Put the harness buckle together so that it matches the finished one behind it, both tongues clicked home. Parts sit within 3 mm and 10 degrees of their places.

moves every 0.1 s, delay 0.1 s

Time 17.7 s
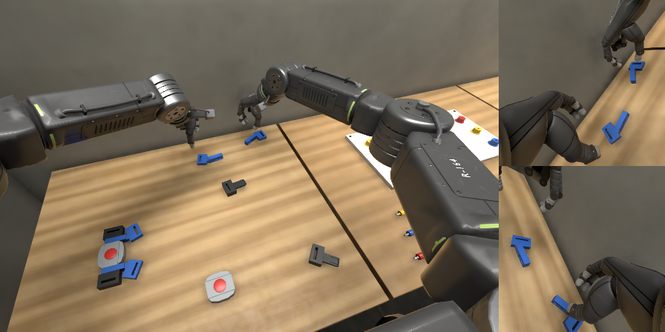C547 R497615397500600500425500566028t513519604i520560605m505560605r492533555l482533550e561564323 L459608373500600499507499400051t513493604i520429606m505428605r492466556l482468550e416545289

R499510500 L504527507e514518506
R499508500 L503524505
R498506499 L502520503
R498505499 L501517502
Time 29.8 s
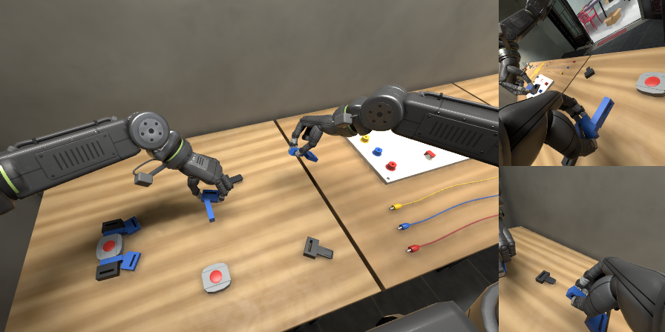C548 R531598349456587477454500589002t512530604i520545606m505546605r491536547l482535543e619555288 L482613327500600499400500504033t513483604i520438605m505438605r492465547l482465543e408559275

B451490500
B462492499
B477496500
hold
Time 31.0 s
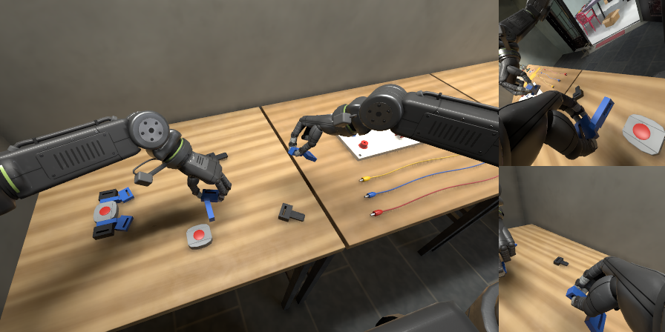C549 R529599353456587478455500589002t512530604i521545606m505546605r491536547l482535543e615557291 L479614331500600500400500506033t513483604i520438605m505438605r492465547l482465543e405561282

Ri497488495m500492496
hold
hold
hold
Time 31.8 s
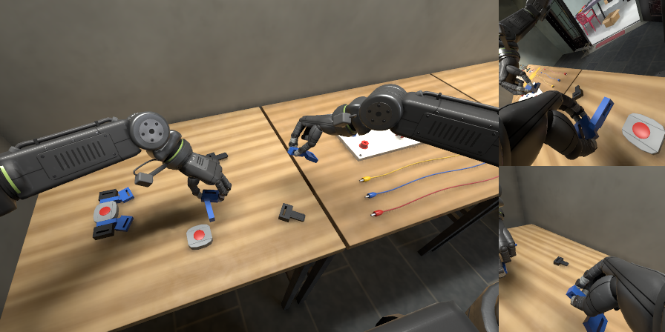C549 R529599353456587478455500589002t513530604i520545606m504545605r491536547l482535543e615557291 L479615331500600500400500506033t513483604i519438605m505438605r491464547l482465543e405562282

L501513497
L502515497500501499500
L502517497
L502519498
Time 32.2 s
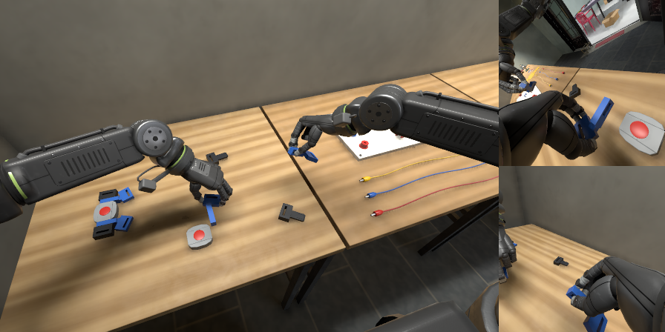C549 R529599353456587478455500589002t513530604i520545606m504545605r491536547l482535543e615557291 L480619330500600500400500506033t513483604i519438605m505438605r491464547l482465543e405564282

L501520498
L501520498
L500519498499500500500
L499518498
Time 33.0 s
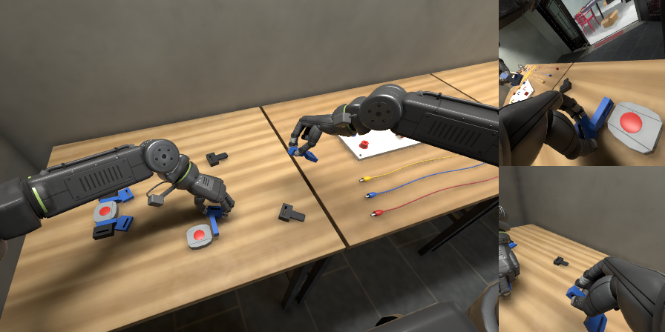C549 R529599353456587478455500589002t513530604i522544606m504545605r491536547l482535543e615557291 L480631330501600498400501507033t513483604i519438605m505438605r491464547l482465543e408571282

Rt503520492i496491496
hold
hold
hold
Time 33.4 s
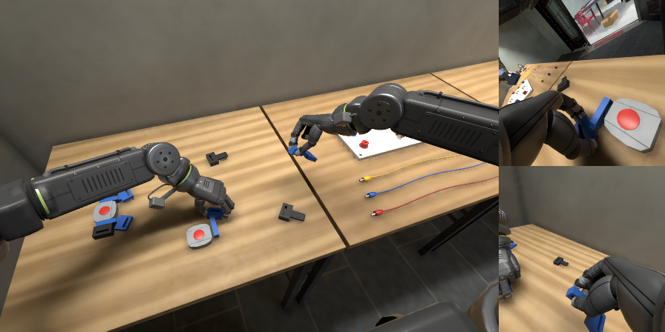C549 R529599353456587478455500589002t512530604i522544605m504546605r491536547l482535543e615557291 L480632330501600499400501507033t513483604i519438605m505438605r491464547l482465543e408571282

L499500498
L498501498
Rt504520492i496490496m501491495 L497501498
L496502498
hold
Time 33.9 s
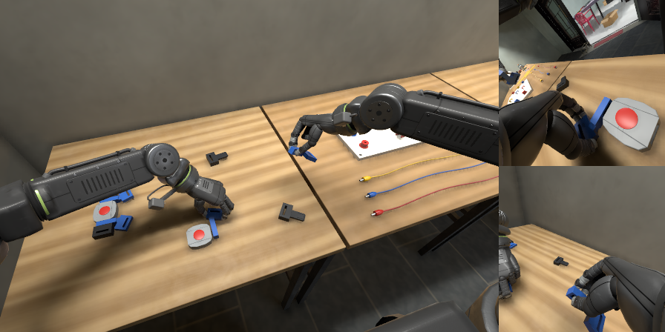C549 R529599353456587478455500589002t513530604i521544606m505546605r491536547l482535543e615557291 L480633330501600499400501507033t513483604i519438605m505438605r491464547l482465543e408572282

Ri496488494m499490494 L497502498
hold
hold
hold
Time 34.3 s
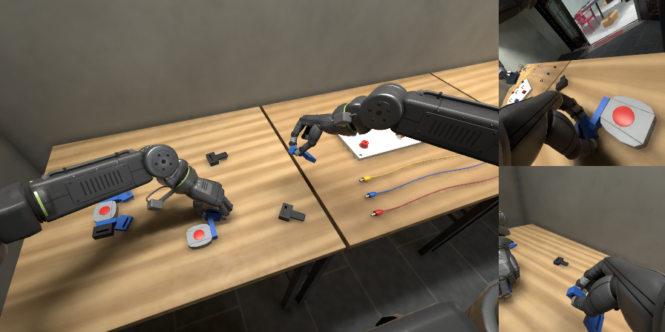C549 R529599353456587478455500589002t512530604i519544605m506546605r491536547l482535543e615557291 L479634329501600499400501507033t513483604i519438605m505438605r491464547l482465543e407572281

Lt500483496i500509498m500507498
Lt500494499i500503499m500503499
Lt500501500i500499500m500499500
Lt500501500m500499500
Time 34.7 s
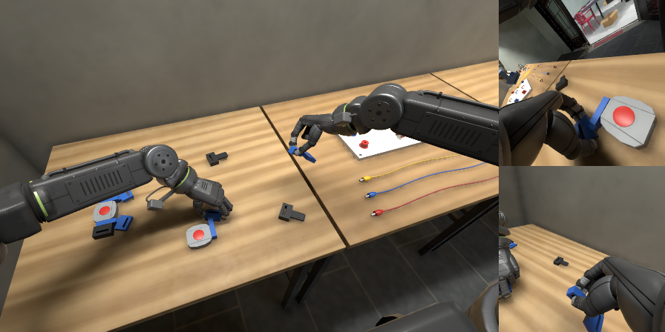C549 R529599353456587478455500589002t512530604i519544605m506546605r491536547l482535543e615557291 L479634329501600499400501507034t513484604i520437605m505437605r491464547l482465543e407572281

Lt500502500i500498500m500498500
Lt500502500i500498500m500498500
Lt500506500i500495500m500495500r500501501l500501501
Lt500509500i500493500m500493500r500501504l500500502
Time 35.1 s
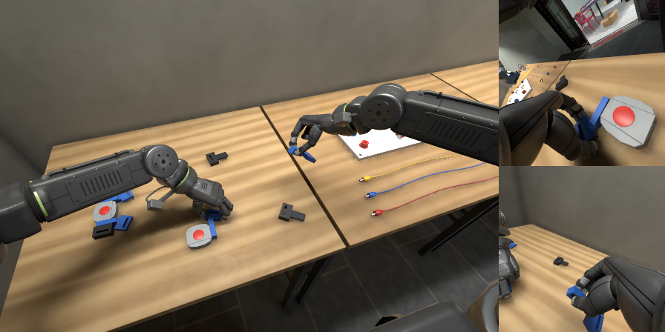C549 R529599353456587478455500589002t512530604i519544605m506546605r491536547l482535543e615557291 L479634329501600499400501507039t513486604i520435605m505435605r491464547l482465543e407572281

Lt500509500r500501503l500501503
Lt500503500r500501505l501503503
Ll501502504
Lr500501504
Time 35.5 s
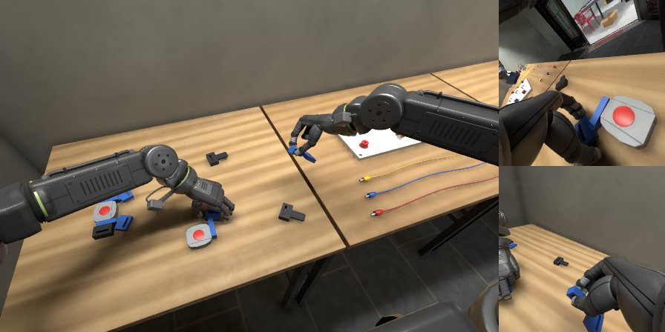C549 R529599353456587478455500589002t512530604i519544605m506546605r491536547l482535543e615557291 L479634329501600499400501507053t512494604i520429605m505428605r491466552l482467547e407572281

Lt500499500r500500502l500500502
Rt505520492i498489496m498489494 Lr500500502
Ll500500501
hold
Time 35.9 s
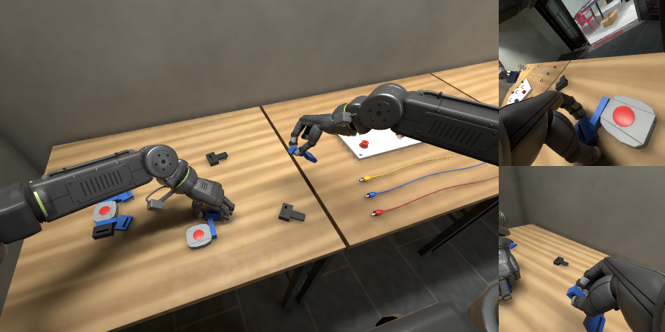C549 R529599353456587478455500589002t513530604i520545606m503545605r491536547l482535543e615557291 L479634329501600499400501507052t513493604i520429605m505428605r491466555l482468549e407572281

Rt503520492i497487494m502494496
L499498499t500502500i500497500m500497500
R498499499 L499494499t500504500i500496500m500496500
R497498499500500501500 L499489499
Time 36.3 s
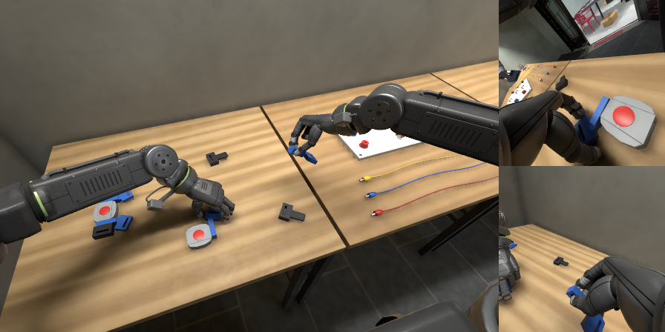C549 R529599353456587478455500589002t514530604i520545605m504545605r491536547l482535543e615557291 L479634329501600499400501507055t512494604i520427605m505427605r491466556l482467550e407572281

R495498498499500502500t501520492i497489495m500491495 L499483498t500502500
R494497497499500503500 L499479498
R493497497499501503500 L499476498500500499500
R492497497499501504500 L498475499499499498500
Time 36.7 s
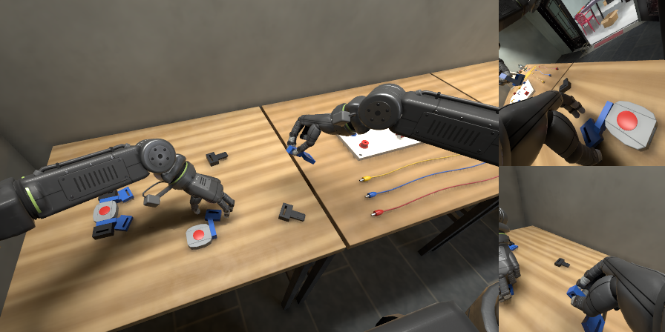C549 R528599352454586477455500589002t513530604i519545605m503545605r491536547l482535543e615557291 L479629329501600499400501507060t512497604i520425605m505425605r491466556l482467550e406570281

R491497497499501504500t502519492i498487494 L496477499498497497500e494490498
R490498496499501505500 L493480500496495495500
R489498496499501505500 L490484500494492494500
R488498496498501505500 L489487501493490492500
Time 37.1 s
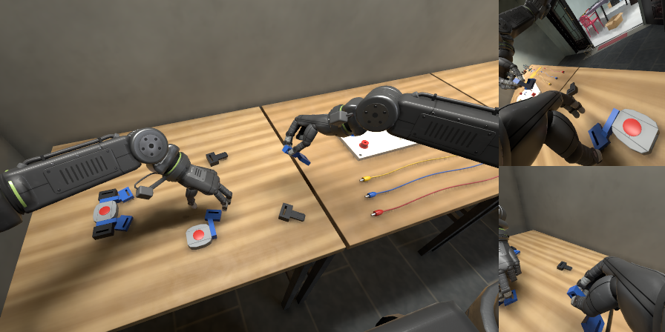C549 R525598352450583477456499590002t513530604i518545605m503545605r491536547l482535543e614557292 L478622329504600496400505503060t512497604i520425605m505425605r491466556l482467550e404567280

R487497496498500506500 L488489501492489491500
R486496496498500506500 L487489501491488490500
R486495497498501507500 L486489500491487490500
R486495497498501507500 L485488500490486489500
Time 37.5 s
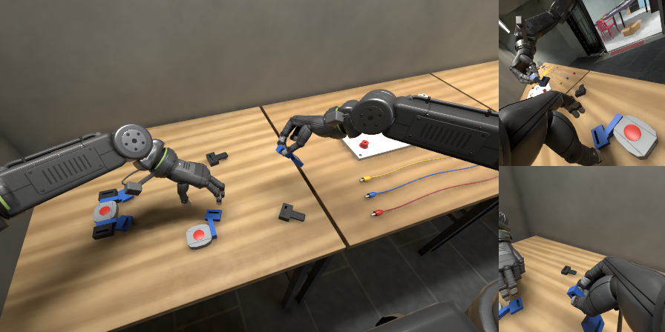C549 R521597351445579475457498590002t513530604i518545605m503545605r491536547l482535543e614558293 L475618330515598489401514491060t512497604i520425605m505425605r491466556l482467550e401568277

R485496496498501507500t501519493m501492496 L485488500490486489500
R485496496498501507500 L484487500489485488500
R484497496498501507500 L483488501489485488500
R484497495497501508500 L483487501489484488500e487503485
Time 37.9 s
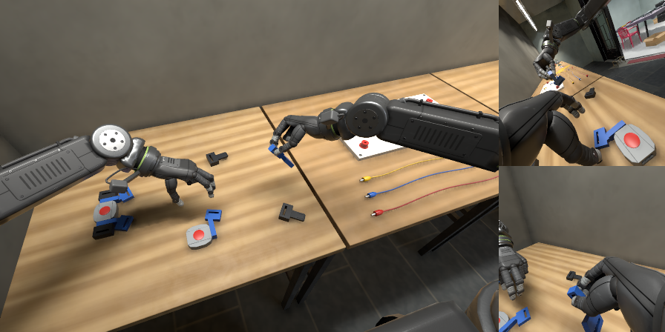C549 R516596350438574474458497591002t512530604i518545605m504545605r491536547l482535543e613559294 L470614330529594481407523473060t512497604i520425605m505425605r491466556l482467550e396570273

R483497495497501508500t502519492i499488495m500490494 L482487500489484488500
R483496495497501508500 L482486499488484487500
R483496495498501508500 L482486499488484487500
R483495495498501508500 L482486500488483486500
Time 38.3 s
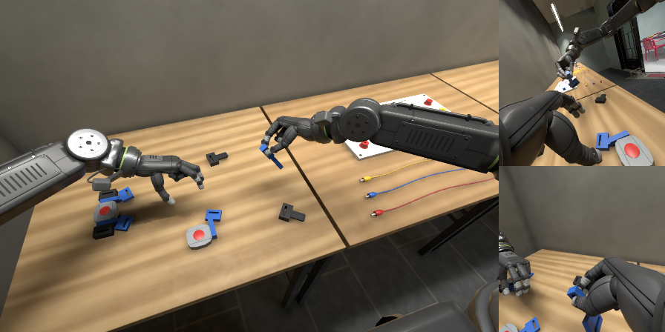C549 R511595349432568472459496591002t511531604i518545605m505546605r491536547l482535543e611560296 L466610330545586476417530454060t512497604i520425605m505425605r491466556l482467550e392571268

R483495495497501509500 L483487500488482486500
R483495495497502509500 L485489499488482486500
R482495495497502509500 L489491499488483486500
R482495495497501509500 L492494500488483486500
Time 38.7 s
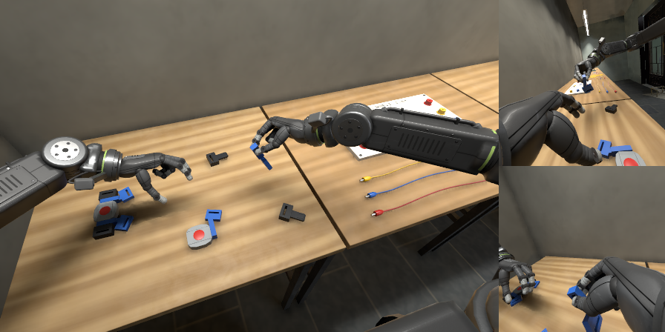C549 R506593348426560471461495592002t511531604i518545605m505546605r491536547l482535543e610562298 L461606330561575476432534435060t512497604i520425605m505425605r491466556l482467550e388573261

R481496495497501509500 L495496501487483486500
R481497496497501509500 L497497502487482486500e497516483
R481498495498502508500 L497497501487482486500e498519482
R482497495498502508500 L498497500488482486500e499521481
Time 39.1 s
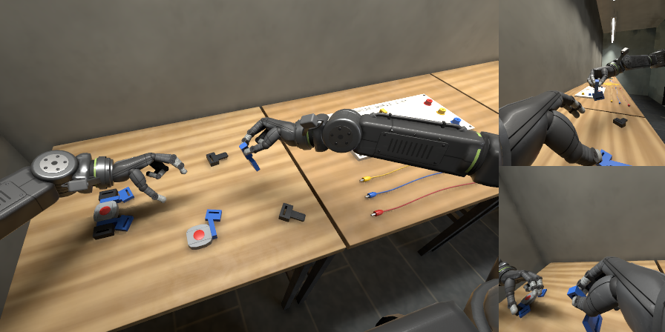C549 R499592347420552470462495593001t511531604i518545605m505546605r491536547l482535543e608564300 L460604331576562479451533419060t512497604i520425605m505425605r491466556l482467550e386576256

R483496494498501509500 L498497500488483486500
R483496494497501509500 L498497500488483486500e498515482
R483496495497501509500 L498497501488483487500
R483497495497501508500 L498497501488483487500e499513483
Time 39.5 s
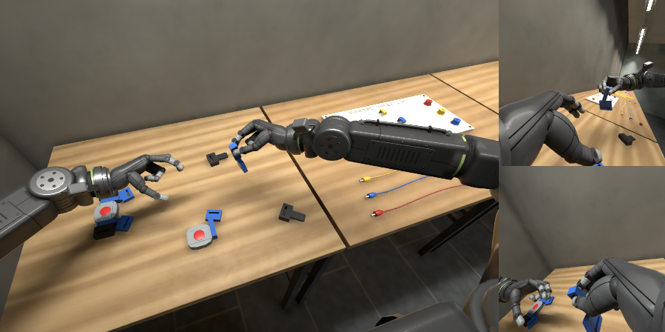C549 R494591346415544471464494593001t511531604i518545605m505546605r491536547l482535543e606566302 L460603332587547487472527408060t512497604i520425605m505425605r491466556l482467550e385582250

R483497495497501508500 L498497500488483487500
R483497495497501508500 L498497500489483487500
R483496495498501508500 L498497499489484487500
R484496495498501508500 L498497499489485488500e498504488
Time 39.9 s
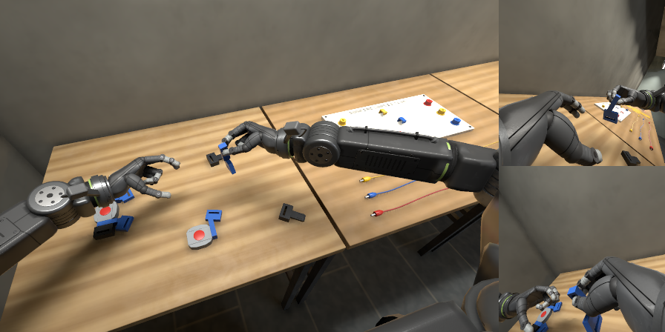C549 R488590345411535470466494594001t511531604i518545605m505546605r491536547l482535543e603570304 L459602333594534499493517402060t512497604i520425605m505425605r491466556l482467550e384584244

R485497495498501507500m499489493 L499497499490485488500
R486497496498501507500 L500497500490485489500
R486497496498501507500 L500497500490486489500
R486497496498502507500t504519492m501492495 L500497499490487489500
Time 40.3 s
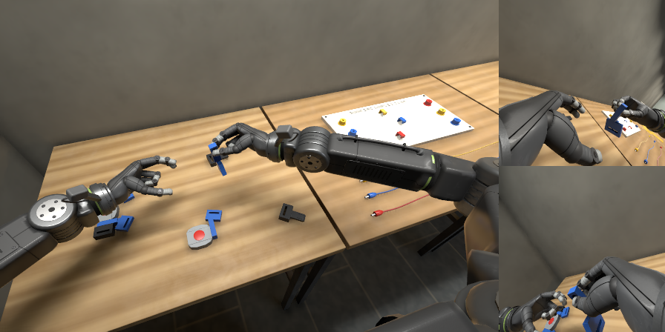C549 R483589344409527470467493594002t511530604i518545605m503545605r491536547l482535543e600577304 L459601334597522512511505401060t512497604i520425605m505425605r491466556l482467550e383585241

R486497497498502507500 L500497499491488490500
R487497497498501506500 L500497499492488491500
R489497497498501506500 L500497499492489492500
R490497497498501505500 L500498499493489492500
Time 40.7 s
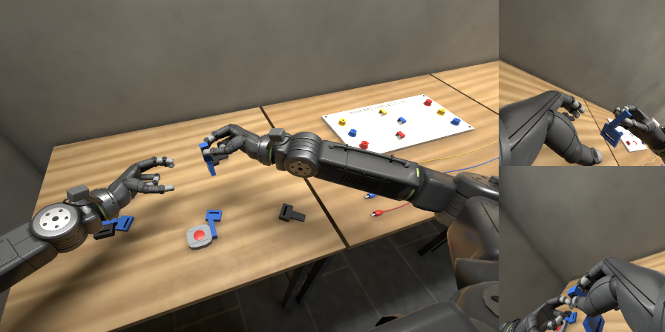C549 R479588343407520471469493595002t511531604i518545605m503545605r491536547l482535543e596585303 L459600334596513523524493403060t512497604i520425605m505425605r491466556l482467550e381582240

R491498497498501505500 L500498500493490492500
R491498497499501505500 L500498499494491493500
R492498497499501504500 L500498499494492494500
R493498497499501504500 L500498499495493495500
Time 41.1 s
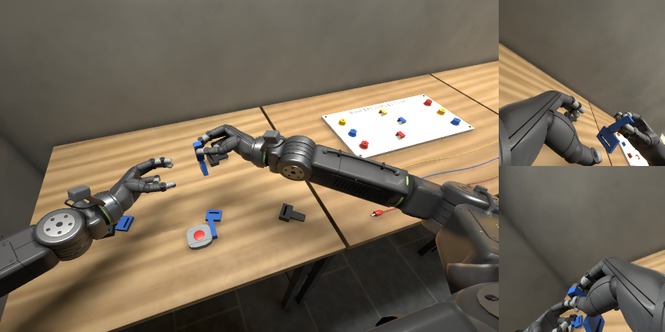C549 R476588342405515471470493595002t511531604i518545605m503545605r491536547l482535543e592590303 L459599334594507533533483407060t512497604i520425605m505425605r491466556l482467550e380579241

R494498498499501503500 L501499499496494496500
R495499498499500503500 L501498499497495496500
hold
hold
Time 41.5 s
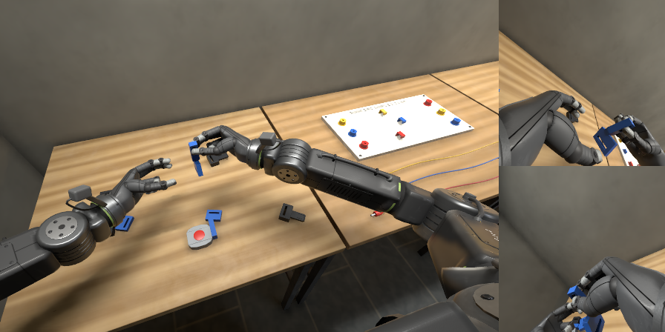C549 R474587342405511472471493595002t511531604i518545605m503545605r491536547l482535543e590594302 L458599335592504538538477410060t512497604i520425605m505425605r491466556l482467550e380577242

hold
Rt502518493m501491495
hold
hold
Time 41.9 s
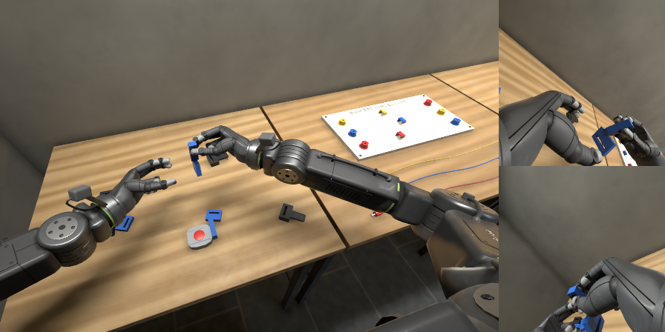C549 R474587342405510471471493595002t511531604i518545605m504546605r491536547l482535543e590594302 L459598335592504539539477411060t512497604i520425605m505425605r491466556l482467550e380577242

Rm500489494
Le499496504
Re500498502 L501500500
Rt504519493i500489496m497487492
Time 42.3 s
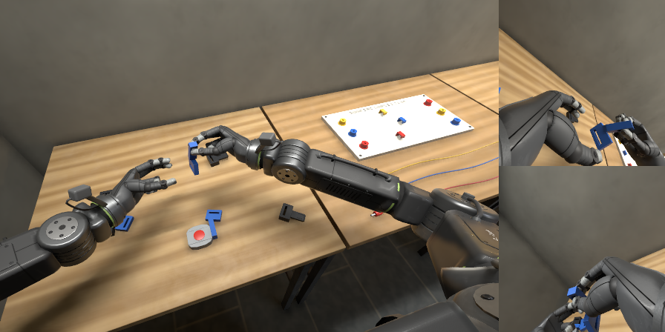C549 R474587342405510471471493595001t510531604i518544605m507546605r491536547l482535543e590594302 L459598335592504539539477411060t512497604i520425605m505425605r491466556l482467550e380577242

L501499500
Ri499492497
Rt506520492i498495498
hold
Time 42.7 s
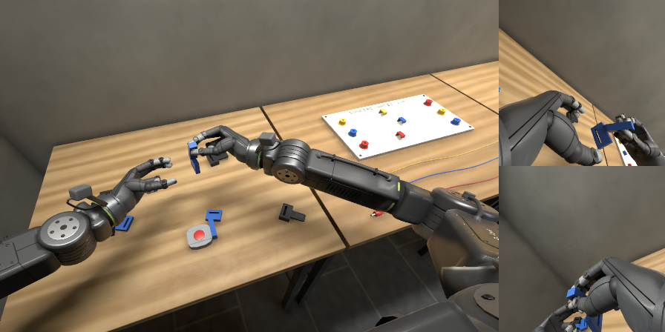C549 R474587342405510471471493595001t510530604i521543605m507545605r491536547l482535543e590594302 L459598335592504539539477411060t512497604i520425605m505425605r491466556l482467550e380576243

Ri498493497m498488493
Lt500497500i500503500m500503500
Rt505519492i497491496m500490494 L502500500t500493500r500500499
Rt506520492i496488495m503495498 L504500500501499501500t500498500r501500500
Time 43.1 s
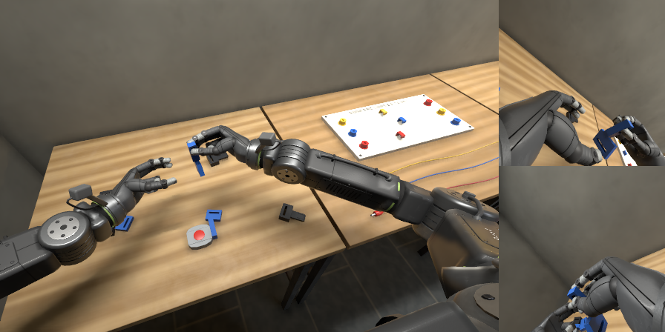C549 R474587342405510471471493595002t511530604i521547606m502544604r491536547l482535543e590594302 L459598335592504539539477411057t512496604i520426605m505426605r491466556l482467550e380576243

Rm502494497 L507500502501498502500
Rt504518493m499489494 L509499502502497503500
L511499503503497503500r499500500
Rm498488493 L512500503503497503500r499500500
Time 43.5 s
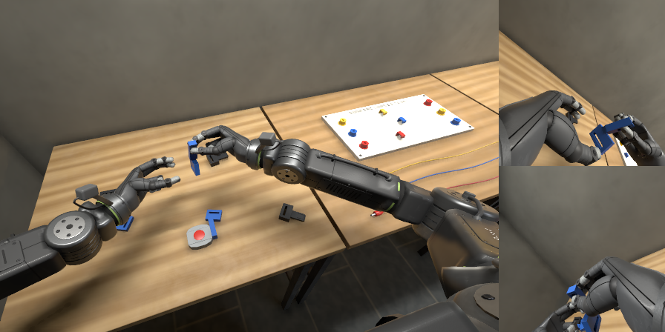C549 R474587342405510471471493595001t513531604i520545606m507546605r491536547l482535543e590594302 L461598336591505541541479411054t512494604i520428605m505427605r492466556l482467550e381576245

Rm497487492 L513499504504497503500
L514499505503497503500
Rm500490494 L515500505503498503500
L515500506
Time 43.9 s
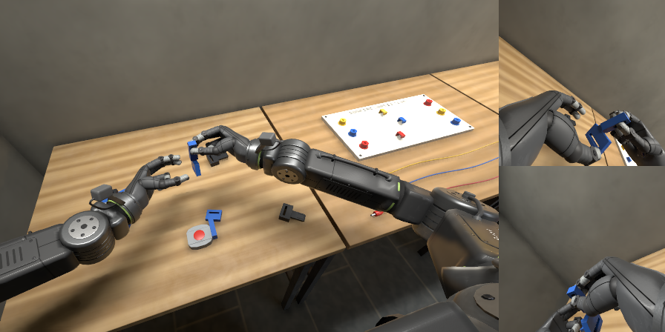C549 R474587342405510471471493595001t513531604i519545606m506545605r491536547l482535543e590594302 L465598337590506544544484412054t512494604i520428605m505427605r491466556l482467550e382577248

Rm498488493 L514501506501499501500
L513500506
Rm497487492 L510500504
L508500503
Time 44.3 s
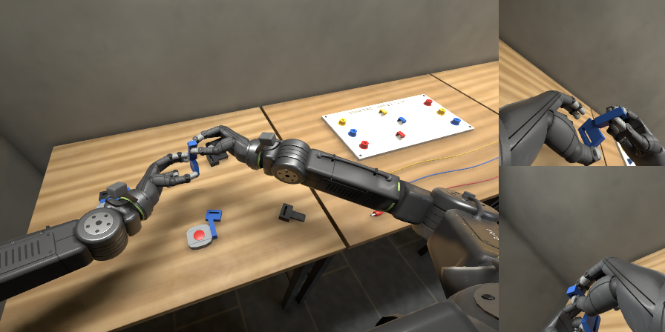C549 R474587342405510471471493595002t513531604i519545606m507546605r491536547l482535543e590594302 L469599340589507545546485412054t512494604i520428605m505427605r491466556l482467550e385578253

Rm498489493 L505500502
Rt505519492m502494497 Lt500499500
R500500499m503496498
Lt501497500
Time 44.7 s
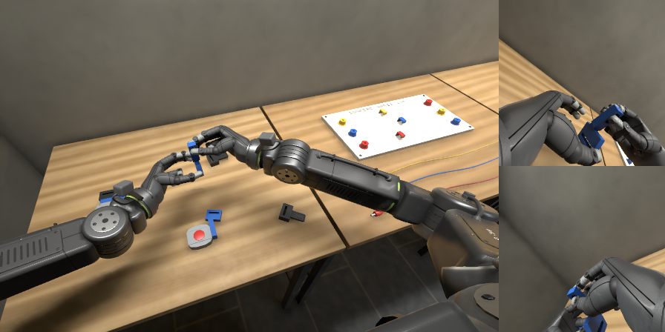C549 R474587342405510471471493595002t512530604i519545606m503545604r491536547l482535543e590594302 L470599340589507545546485412056t512496604i520428605m505427605r491466556l482467550e386579255

Rm501491495
hold
Rt503518493m499489494 Lt500496500i500503500m500503500
Rm498488493 L501500498498501499500t500494500i500505500m500505500
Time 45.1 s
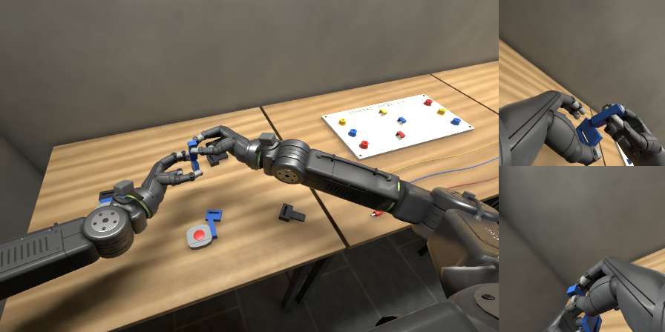C549 R474587342405510471471493595001t514531604i519545606m506546605r491536547l482535543e590594302 L471599340589507545546485412053t513494604i520428605m505427605r491466556l482467550e386579255

L502500497496502497500i500505500
Rm502492496 L502499496494502496500t500499500i500505500m500505500
Rm504493497 L501499496493502496500i500505500m500505500
Lt499501500i500505500m500505500
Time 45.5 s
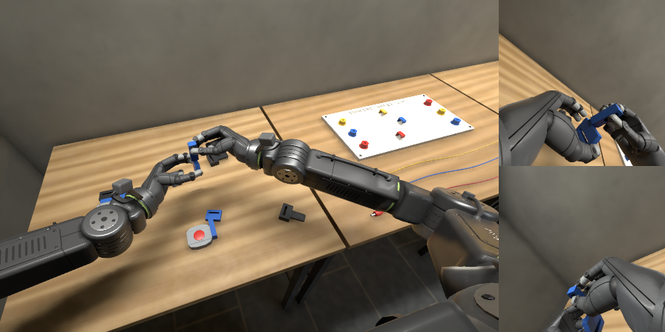C549 R474587342405510471471493595002t513531604i519545606m503546605r491536547l482535543e590594302 L471599340590506543544480412044t513491604i520434605m505434605r491466556l482467550e386578255

Rm500489494 Li500505500m500504500
Li500505500m500504500
Li501500500m500504500
Li500499500m500504500
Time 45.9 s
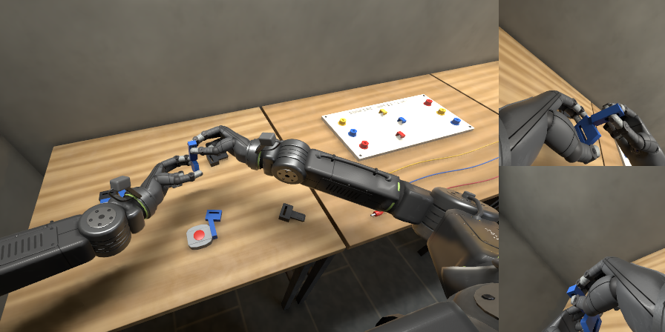C549 R474587342405510471471493595001t514531604i519545606m505546605r491536547l482535543e590594302 L471599339590506542543476413040t512492604i520439605m505439605r491466556l482467550e385576255

Lm500504500
Lt500498500i500501500m500499500
Lt501492499i500504499m500502499r500500499
Lt501484498i499508498m500505498r500500498l500499498
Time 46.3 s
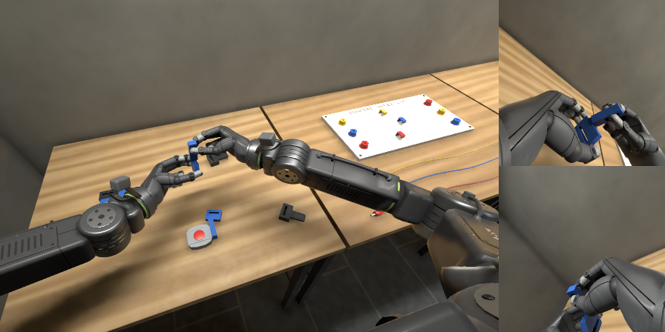C549 R474587342405510471471493595001t514531604i519545606m505546605r491536547l482535543e590594302 L471599339590506542543476413038t512491604i520439605m505441605r491466555l482467550e385576255

Rt501518493m499488493 Lt502478496i499510498m500510497r500500497l501500498
Lt501479496i499510498l501500498
Lt501478496i499512498m499512497r500500498l501500498
Rt500514495i499493497m496489493 Lm499512496r500500498
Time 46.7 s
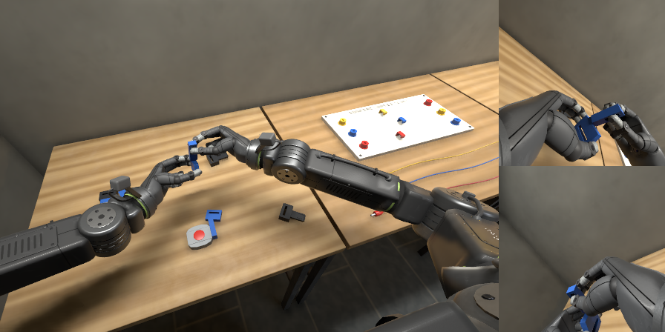C549 R474587342405510471471493595002t514530604i519544605m508546605r491536547l482535543e590594302 L471599339590506542543476413033t513487604i520441605m506442605r491466553l482467547e385576255

Rt500505498i500498499m498497498 Li499512497r500500498l500500498
Rt501500500i500501500m501501500 Lt502477495r500500498l500500498
Rt501499500i499501500m503502500
Rt501498500i499502500m501503500 Lr500499498l500499498
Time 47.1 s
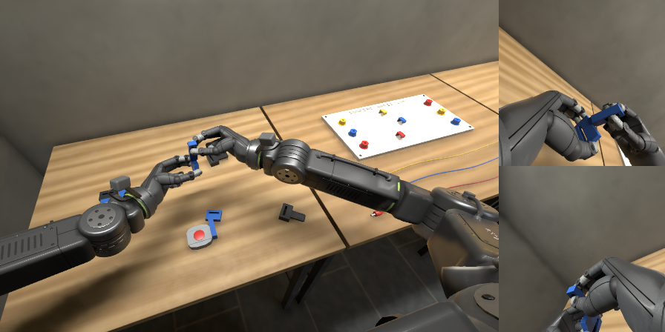C549 R474587342405510471471493595004t513529604i520546606m507546605r491536547l482535543e590594302 L471599339590506542543476413033t513487604i520441605m505442605r492467550l482467545e385576255

Rt500498500i500502500m501503500
Rt500495500i500507500m501507500r500499501l500500501
Rt499488500i500512500m500511500r500499504l500499503 Lr500499498l500499499
Rt499486500i500514500m499512500r500499503
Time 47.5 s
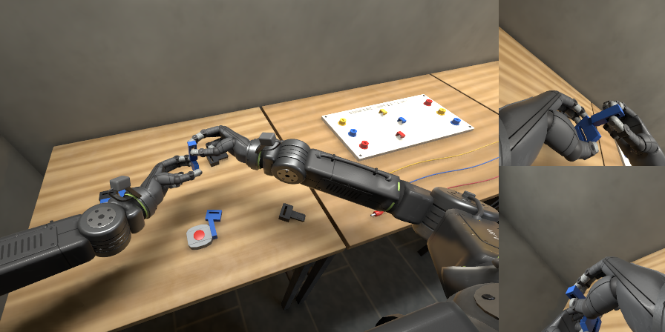C549 R474587342405510471471493595014t514525604i519551606m508552605r491535548l481535544e590594302 L471599339590506542543476413033t513487604i520441605m505442605r492466549l482466543e385576255

Rt499492500m498508500r501498503l501499504
Rt500498500m498504500r500499504
Rt500501500
Rr500501503l500500501
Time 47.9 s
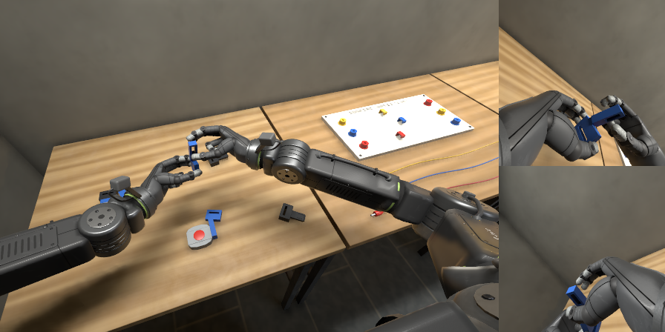C549 R474587342405510471471493595035t513515604i519563606m506562605r492534553l482533548e590594302 L471599339590506542543476413033t513487604i520441605m505443605r492465547l482465543e385576255

Rr500500502l500500501
hold
Rl500499501
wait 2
R504498500t500495500i500506500m500506500 L498499498
R509498502t500489500i500511500m500511500 L496498497
R513498503t500489500i500511500m500511500 L493498495
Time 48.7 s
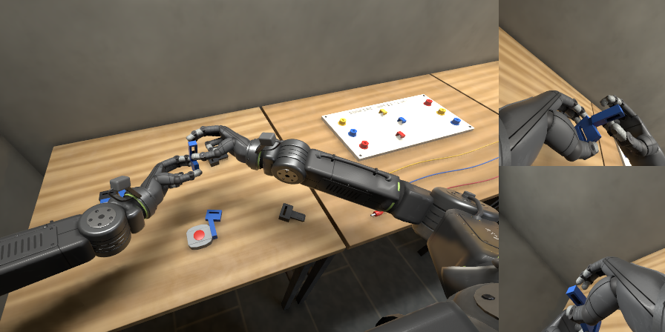C549 R474587342405510471471493595036t513515604i519564606m505564605r491534555l482533550e590593302 L471599339590506542543476413033t513487604i520441605m505443605r492465547l482465543e385576255

R516498503 L491498495
R517497503 L491499494500501501500e494493493
R518497503501499499500 L490499495501502501500
R517498502501498498500 L490500495501502502500e494490495
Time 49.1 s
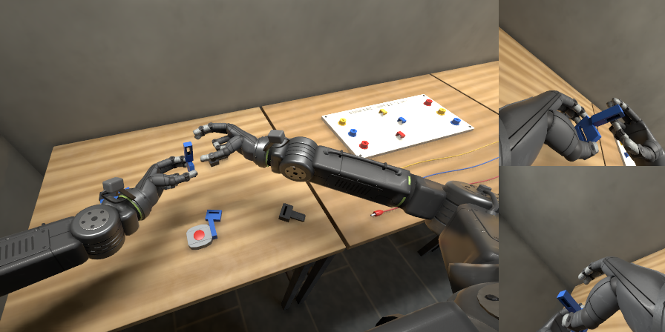C549 R478587343405510471471493595057t513504604i519575606m506575605r491534555l482533550e594589302 L469599338590506542543476413033t513487604i520441605m505443605r492465547l482465543e384575253

R518499503502497497500 L491501495501503503500
R516500502503496496500 L493501495501504504500
R516501502504495495500 L495501496502505505500
R515502501505494494500 L496501497503505506500
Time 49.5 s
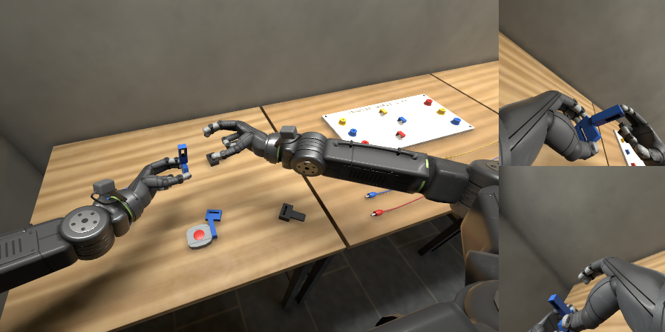C549 R483586344406513469468492594058t513504604i519575606m506575605r491534555l482533550e599576305 L466599337591508540540478411033t513487604i520441605m505443605r492465547l482465543e382572251

R514503500505492493500 L497500498503506507500
R513503499506491492500 L497500498503506507500
R513503499506490491500 L497500498503507508500e498490501
R513504500507490490500 L497501497503507508500
